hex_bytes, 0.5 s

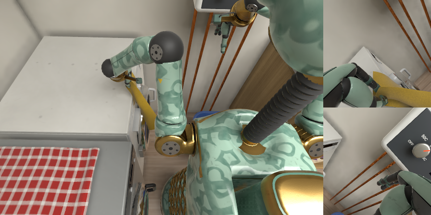R 205 347 508, 0 100 0, 1 0 100, 81, tips 13 -10 103, 18 89 104, 3 90 105. L -123 529 471, 2 100 0, -2 0 -100, 0, tips 12 -30 104, 14 -43 104, 5 -38 53. Camera 1439, 2 83 56, 100 -2 0

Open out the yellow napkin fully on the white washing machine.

8058018008008008000008008008008008008008008008004A882A8937FE7157F5FFF800800800800800800800800800
